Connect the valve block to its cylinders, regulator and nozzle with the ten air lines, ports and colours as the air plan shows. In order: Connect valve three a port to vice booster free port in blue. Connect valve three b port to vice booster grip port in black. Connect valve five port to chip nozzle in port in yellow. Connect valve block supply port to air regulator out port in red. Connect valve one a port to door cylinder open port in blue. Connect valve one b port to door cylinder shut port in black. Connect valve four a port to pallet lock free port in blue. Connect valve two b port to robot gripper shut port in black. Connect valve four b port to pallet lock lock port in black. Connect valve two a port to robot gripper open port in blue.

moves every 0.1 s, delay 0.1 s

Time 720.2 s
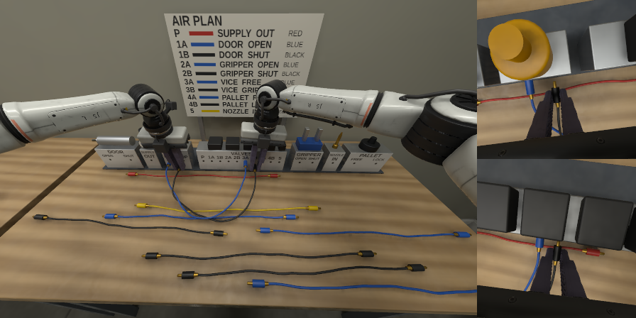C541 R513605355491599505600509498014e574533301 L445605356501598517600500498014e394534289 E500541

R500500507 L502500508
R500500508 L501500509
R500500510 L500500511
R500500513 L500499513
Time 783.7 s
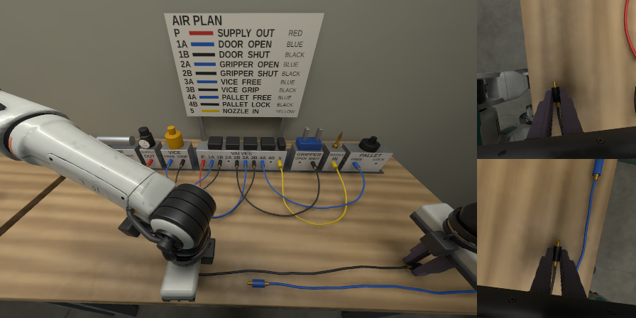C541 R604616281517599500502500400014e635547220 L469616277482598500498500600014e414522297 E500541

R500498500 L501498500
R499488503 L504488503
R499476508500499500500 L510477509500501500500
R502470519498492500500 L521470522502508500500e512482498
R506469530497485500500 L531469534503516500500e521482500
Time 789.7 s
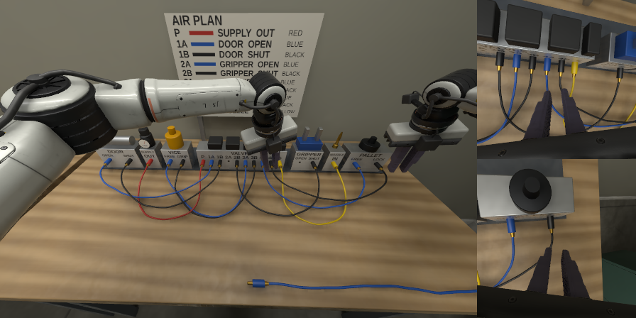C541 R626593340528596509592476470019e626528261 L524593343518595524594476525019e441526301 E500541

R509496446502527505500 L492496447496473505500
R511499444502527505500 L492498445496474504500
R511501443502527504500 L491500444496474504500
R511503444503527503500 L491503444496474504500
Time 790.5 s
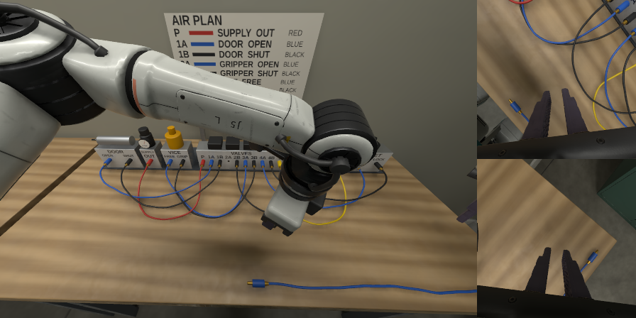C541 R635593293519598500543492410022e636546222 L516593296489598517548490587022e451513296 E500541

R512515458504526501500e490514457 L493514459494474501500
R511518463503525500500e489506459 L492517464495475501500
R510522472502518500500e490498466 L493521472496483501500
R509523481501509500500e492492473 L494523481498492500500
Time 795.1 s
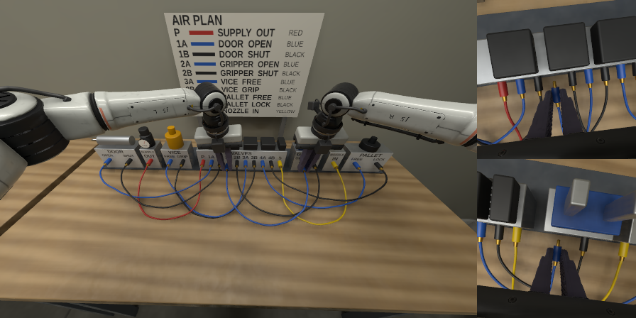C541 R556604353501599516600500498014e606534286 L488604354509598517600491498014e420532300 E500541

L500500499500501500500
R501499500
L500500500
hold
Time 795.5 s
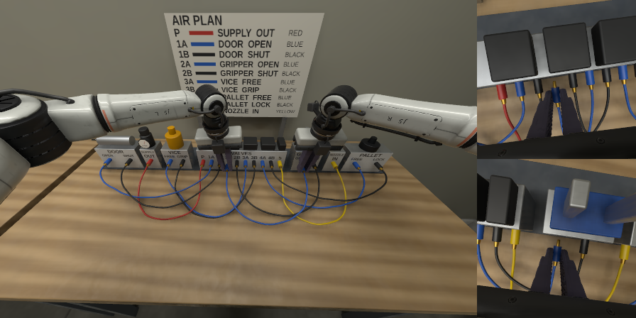C541 R556605354501598517600500498014e606535287 L488605355510598517600491497014e420533301 E500541

hold
R500500503499500500500 L501499503
R500500506 L502499507499501500500
R500500507 L502500509
R500500508500499500500 L501500509
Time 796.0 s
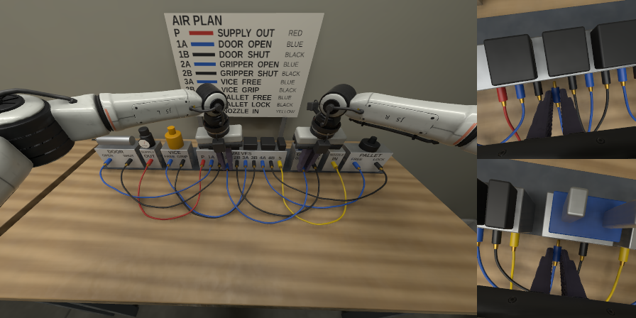C541 R556605355500599516600500498014e605535288 L488605357510598516600491496014e422533301 E500541

R500500510 L501500510
R501500513 L500500513
R501501514 L500500514
R501501515 L501500515
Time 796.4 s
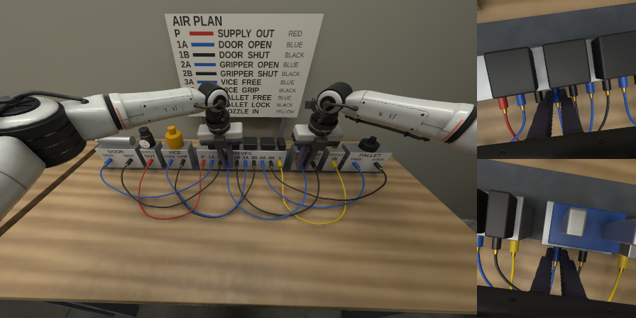C541 R556605358500599514600500499014e602535290 L489605360509599514600491496014e425534302 E500541

R501501513
R501501510
R501501505 L500500505
R500501500 L500500499
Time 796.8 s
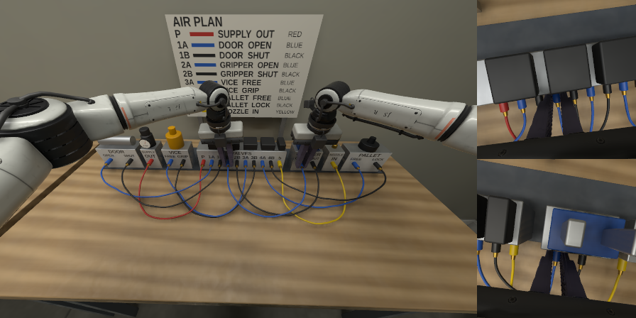C540 R556605360500599514600500499014e601536291 L489605362509599514600491496014e427535303 E500541

R500501498 L500500498
L500500498501500500500
hold
L500499499
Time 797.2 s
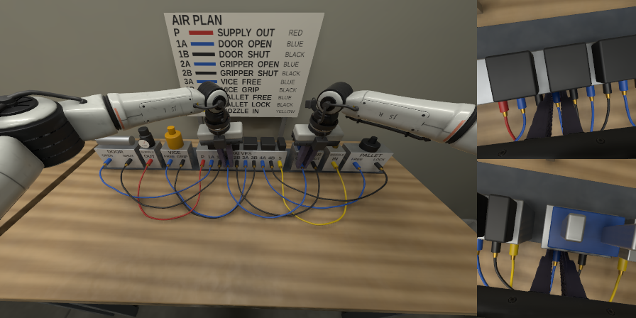C541 R556605358500599517600500498014e603535289 L489605360510598517600491496014e424534301 E500541

R500500499499500500510 L500499499499500500510
R500500499499500500505 L500499499499500500505
L500499498500500500500
hold
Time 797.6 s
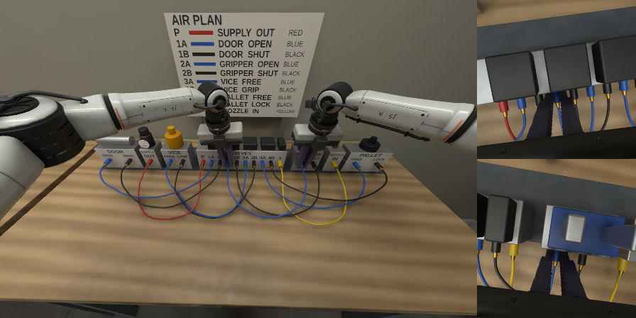C541 R556605359500599516600500498014e603535289 L489605360509598516600491496014e425534301 E500541

hold
hold
R500499500 L500499501
R500490499 L499491499
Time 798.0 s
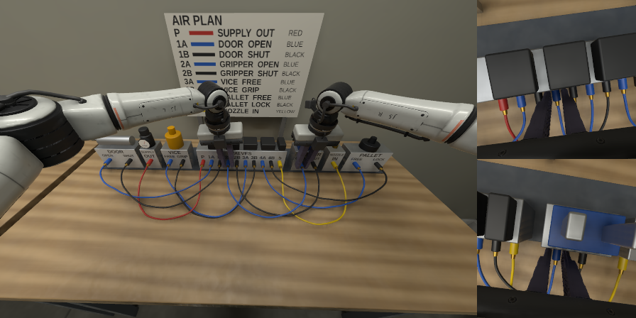C541 R556605358500599516600500498019e603535289 L489605360509598516600491496019e424534301 E500541

R500480495 L498481495e495486497
R500469486e508484492 L492470486
R500461476500500500511e512481488 L486462476500500501511
R499457471501500500500e514481485 L479457471500500502500
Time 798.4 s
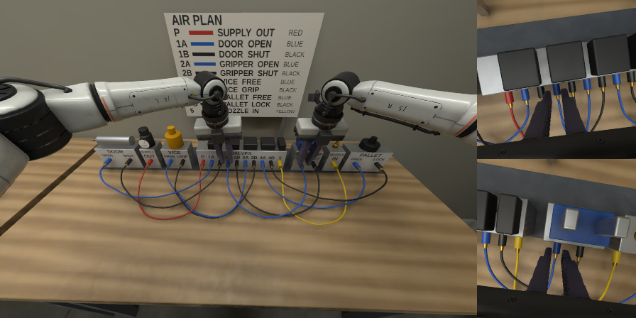C541 R556597355500599516600500498019e604532287 L487597357510598517600491496019e421529300 E500541

R499457470500501500532e512481485 L472456471500499503532
R499457472 L466457472499499503500
R499459474500500500536 L464460473499500503531
R499467478 L468467478499500503500
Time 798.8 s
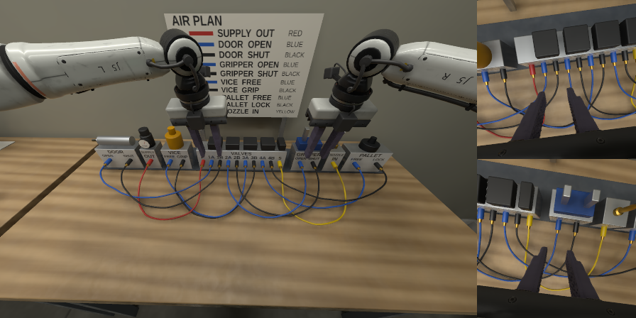C541 R555578343500598517600500498046e610523281 L475578345506598518600494497050e408518293 E500541

R500477484 L476476484
R500488492 L487488492499500502500
hold
hold
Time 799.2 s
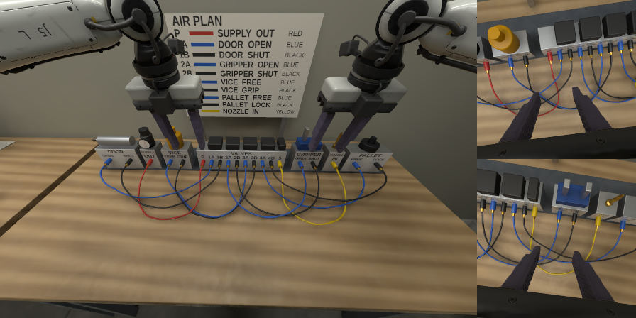C541 R555567336500598518600500498060e612520278 L465567338504598518600497497060e400514287 E500541

L500500501500500500500
hold
hold
hold
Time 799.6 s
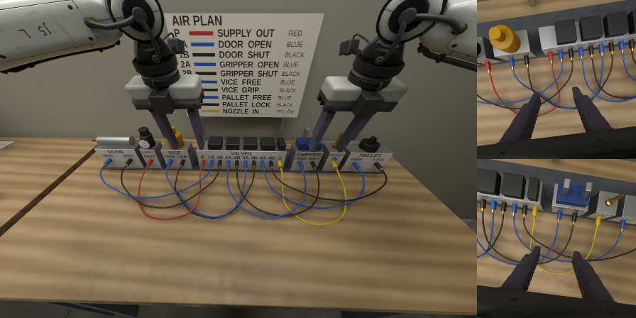C541 R555567336500598517600500498060e611520278 L465567338503598517600497497060e400514287 E500541

hold
hold
hold
hold
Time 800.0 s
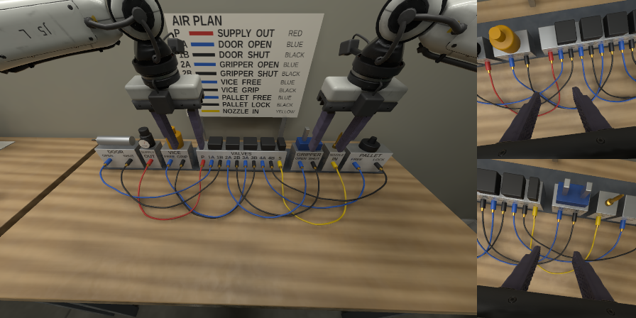C541 R555567336500598517600500498060e611520278 L465567338503598517600497497060e400514287 E500541

hold
hold
hold
hold
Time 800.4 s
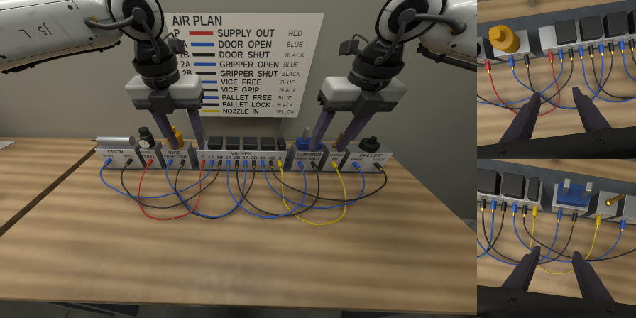C541 R555567336500598517600500498060e611520278 L465567338503598517600497497060e400514287 E500541

done
